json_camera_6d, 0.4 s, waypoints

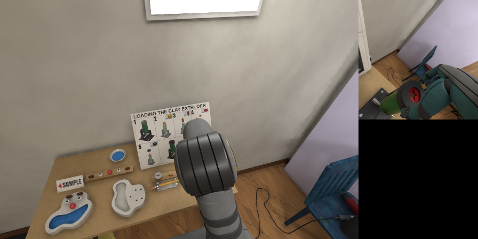R 167 151 724, 0 76 65, 97 -16 19, 35, tips 13 6 104, 12 68 105, 6 38 52. Base. Camera 759, 0 -76 -64
{"arm": {"position": [0.167, 0.151, 0.724], "rotation": [-0.245, -0.629, 0.738, 0.970, -0.159, 0.186], "gripper": 0.035, "thumb": [0.013, 0.006, 0.104], "index": [0.012, 0.068, 0.105], "middle": [0.006, 0.038, 0.052]}, "base": [0.000, 0.000, 0.000]}

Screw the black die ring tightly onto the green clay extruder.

{"arm": {"position": [0.164, 0.153, 0.723], "rotation": [0.701, -0.458, 0.547, 0.714, 0.452, -0.535], "gripper": 0.019, "thumb": [0.014, 0.023, 0.103], "index": [0.014, 0.049, 0.102], "middle": [0.006, 0.038, 0.053]}, "base": [0.000, 0.000, 0.000]}
